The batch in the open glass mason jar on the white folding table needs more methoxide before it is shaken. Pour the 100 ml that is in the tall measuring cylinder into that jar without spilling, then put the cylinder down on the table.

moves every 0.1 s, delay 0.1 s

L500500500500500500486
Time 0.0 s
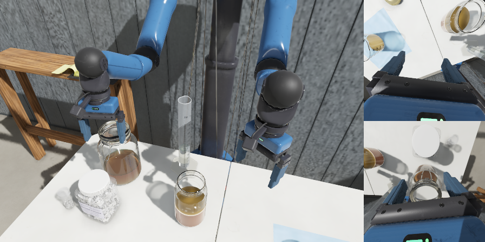C538 R439624386499599489400499507094e461595463 L542622355496600496440501580094e565591429

L497502503500502502500
L492506507499506506500
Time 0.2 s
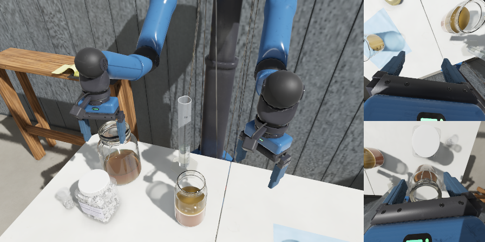C538 R438624386499599489400499507094e461595463 L542622355495600496441501580094e565591429

L488510512498509510500
L485511516498511512500
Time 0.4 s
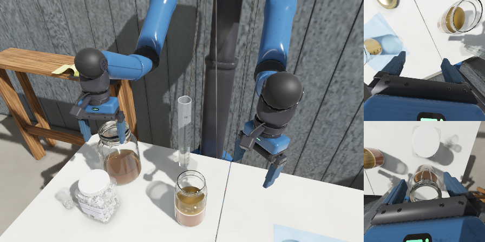C538 R438624386499599489400499507094e461595463 L540623357489599495445498584084e566593431

L484511518498512513500
L483510520498513514500
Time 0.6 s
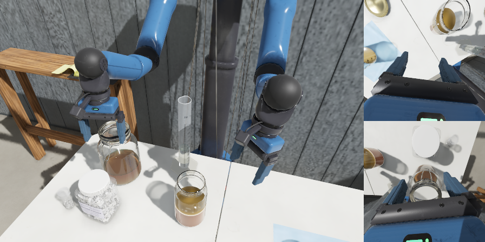C538 R438624386499599489400499507094e461595463 L536626360480598495453495588080e567597434

L483510521498513514500
L484509523498512514500
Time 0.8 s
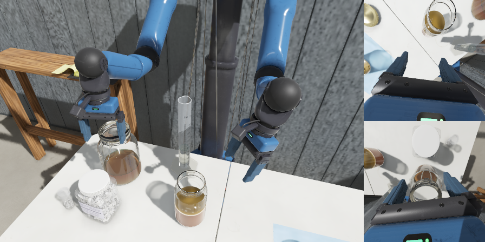C538 R438624386499599489400499507094e461595463 L532628365469595495463492593080e569602438

L484507525498512514500
R500499501 L484506526498513513500
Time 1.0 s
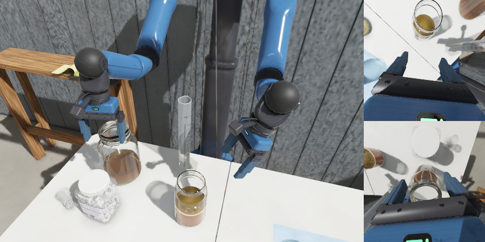C538 R438624386499599489400499507094e461595463 L529630370459591497472491596080e570606442

L484506528499513513500
L485505529499513514500
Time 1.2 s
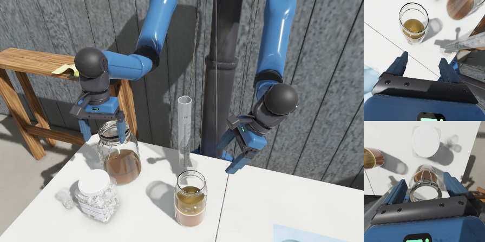C538 R438623386499599489400499507094e461595463 L525632376450587500483490598080e572609447

L485504530498513514500
L485504531498513514500
